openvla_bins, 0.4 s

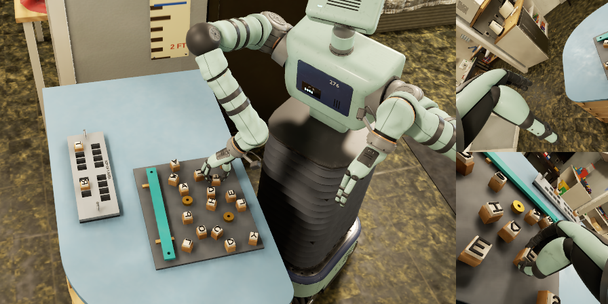R -35 78 1692, -7 69 72, -99 2 -12, 21, tips 13 23 104, 17 56 105, 3 56 105. L 279 82 1301, -8 69 72, 63 -53 57, 81, tips 13 10 103, 18 -89 104, 3 -90 105. Base. Camera 1308, 8 -69 -72

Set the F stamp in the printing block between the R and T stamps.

129 122 121 128 128 128 19 128 128 128 128 128 128 129 127 128 128 128 128 128 128 128 255 128 128 128 128 128 128 128 128 128 128 128 128
